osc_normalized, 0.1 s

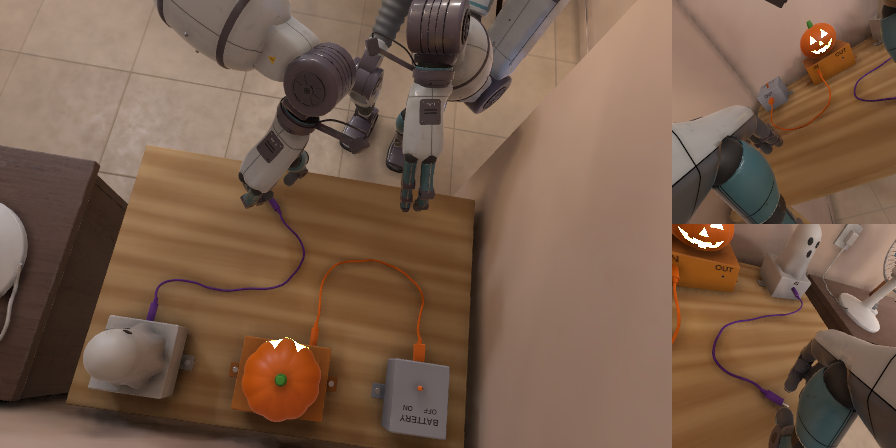R 672 -97 46, -9 5 -99, 85 -51 -11, 12, tips 24 35 133, 26 81 135, 9 55 93. L 542 101 62, 14 8 -99, -87 -46 -17, 119, tips 21 14 152, 30 -130 154, 6 -130 154. Base. Camera 935 65 793, -31 -5 -95, -41 91 9

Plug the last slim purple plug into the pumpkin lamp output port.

[-0.012, 0.002, -0.001, 0.004, -0.004, -0.034, 0.80, 0.000, 0.000, 0.000, 0.000, 0.000, 0.000, 0.000, 0.000, 0.000, 0.000, 0.000, 0.000, 0.000, 0.000, 0.000, -1.00, 0.000, 0.000, 0.000, 0.000, 0.000, 0.000, 0.000, 0.000, 0.000, 0.000, 0.000, 0.000]
